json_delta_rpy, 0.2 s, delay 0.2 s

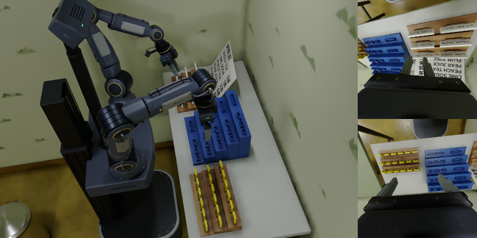R 396 -204 351, 0 0 -100, 0 100 0, 110. L 341 281 209, 34 -25 -91, 30 94 -15, 28. Base. Camera 267 -1039 1370, 3 66 -75, 99 -13 -8

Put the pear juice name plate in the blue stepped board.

{"right": {"position": {"x": 1.5, "y": -1.1, "z": -15.8}, "rotation": {"roll": 0.0, "pitch": 0.0, "yaw": 6.8}, "grip": 0.64}, "left": {"position": {"x": 15.4, "y": -14.4, "z": -4.7}, "rotation": {"roll": 1.9, "pitch": 0.9, "yaw": -6.2}}}
